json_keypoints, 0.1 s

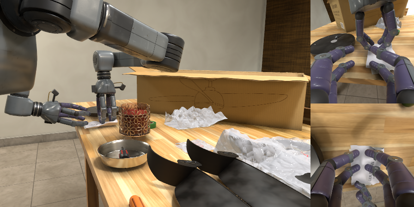R 553 -40 20, -11 -12 -99, -69 -71 16, 12, tips 22 -15 176, 22 16 176, -22 15 176, -22 -15 176. L 518 57 36, 77 -59 -26, -63 -77 -11, 40, tips 22 30 176, 22 -29 176, -22 -30 176, -22 30 176. Camera -379 -660 296, 91 38 -18, 39 -92 0
{"right": {"points": [565.9, -26.2, 138.9, 563.8, -29.1, 17.9, 541.8, -51.7, 23.0], "thumb": [21.8, -15.2, 175.8], "index": [22.1, 16.0, 175.7], "middle": [-22.1, 15.1, 175.8], "ring": [-22.1, -15.2, 175.9]}, "left": {"points": [425.6, 127.4, 66.7, 498.7, 33.7, 32.4, 536.4, 80.0, 38.8], "thumb": [22.1, 29.7, 176.1], "index": [22.1, -29.5, 175.8], "middle": [-22.1, -30.0, 176.0], "ring": [-22.1, 29.6, 175.7]}}

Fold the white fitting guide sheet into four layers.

{"right": {"points": [566.1, -26.8, 135.5, 564.5, -28.5, 14.2, 540.0, -53.7, 20.1], "thumb": [21.6, -18.5, 177.3], "index": [22.1, 15.3, 176.0], "middle": [-22.1, 15.5, 176.0], "ring": [-22.1, -16.1, 176.4]}, "left": {"points": [421.9, 125.8, 65.6, 495.2, 32.3, 31.3, 532.7, 78.4, 37.6], "index": [22.1, -29.8, 175.9], "middle": [-22.1, -30.5, 176.1], "ring": [-22.1, 30.8, 176.1]}}
